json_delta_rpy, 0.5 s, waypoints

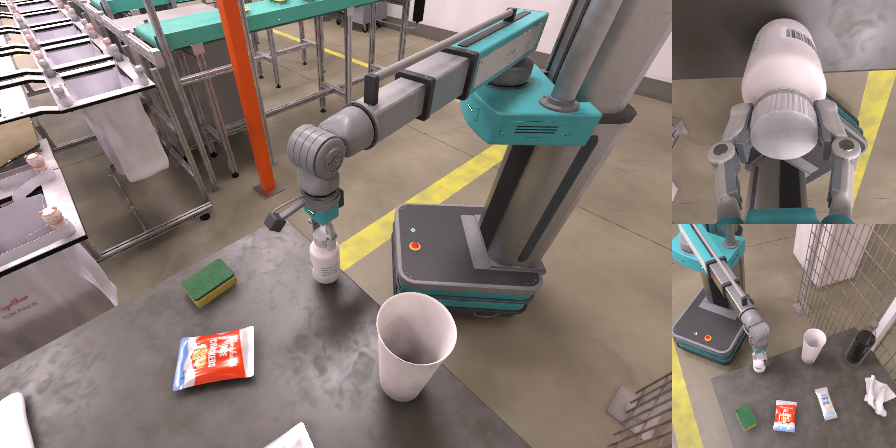R 505 581 125, 0 0 -100, 71 -71 0, 36. Camera 427 1008 593, 9 -70 -70, -100 -9 -3

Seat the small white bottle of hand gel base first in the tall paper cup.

{"arm": {"position": {"x": -0.2, "y": 0.6, "z": 127.1}, "grip": 0.02}}
